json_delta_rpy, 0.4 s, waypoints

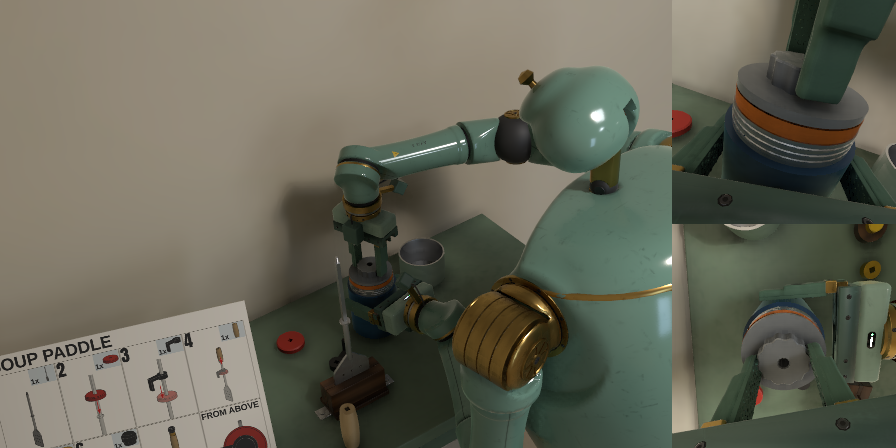R 543 33 150, -1 0 -100, -99 -11 1, 46. L 554 31 77, 99 -2 -15, -2 -100 0, 91. Base. Camera -437 948 1223, 61 -53 -59, -71 -70 -10

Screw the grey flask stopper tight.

{"right": {"position": {"x": 0.2, "y": 0.1, "z": -1.4}, "rotation": {"roll": 0.1, "pitch": 0.0, "yaw": -6.5}, "grip": 0.25}, "left": {"position": {"x": -0.6, "y": -0.3, "z": 1.2}, "rotation": {"roll": 0.1, "pitch": -0.1, "yaw": 0.0}, "grip": 0.65}, "base": {"forward": 0.1, "left": 0.1, "turn_left": 0.0}}
